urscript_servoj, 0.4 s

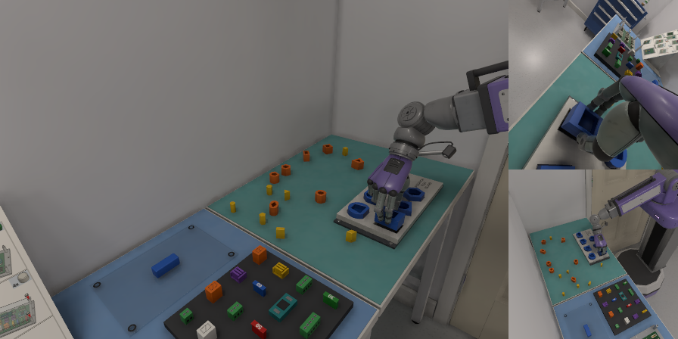R joints 8 66 32 39 -75 -111, 502 44 795, 1 1 -100, 2 100 1, 33, tips 16 22 122, 24 71 123, 7 71 123, -8 29 64, -17 31 57. Torso joints 706. Base. Camera 280 704 1272, 63 -62 -47, -72 -69 -6
servoj([0.1481, 1.1469, 0.032, 0.6770, -1.3026, -1.9406])
rq_move(164)
set_thumb([0.016, 0.022, 0.122])
set_index([0.024, 0.071, 0.123])
set_middle([0.007, 0.071, 0.123])
set_ring([-0.008, 0.029, 0.064])
set_little([-0.017, 0.031, 0.057])
set_torso([0.706])
set_base([0.000, 0.000, 0.0000])

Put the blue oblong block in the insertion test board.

servoj([0.1511, 1.1419, 0.038, 0.6801, -1.3191, -1.9568])
rq_move(203)
set_thumb([0.019, 0.049, 0.113])
set_index([0.023, 0.057, 0.120])
set_middle([0.006, 0.058, 0.118])
set_ring([-0.009, 0.029, 0.063])
set_little([-0.016, 0.031, 0.058])
set_base([0.000, 0.000, -0.0001])
